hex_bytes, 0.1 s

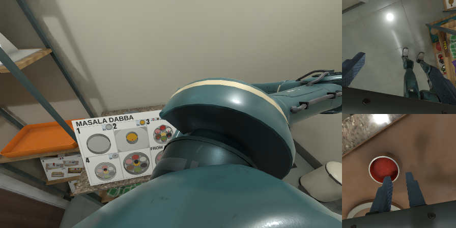R 333 517 500, 0 100 0, 2 0 -100, 24. L -508 176 -218, 0 100 0, 41 0 91, 110. Base. Head -66 43. Camera 1440, 0 68 73, 100 0 0

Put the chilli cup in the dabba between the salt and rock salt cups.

8298018187FF80A7D8C91800800800800800800000800800800800800
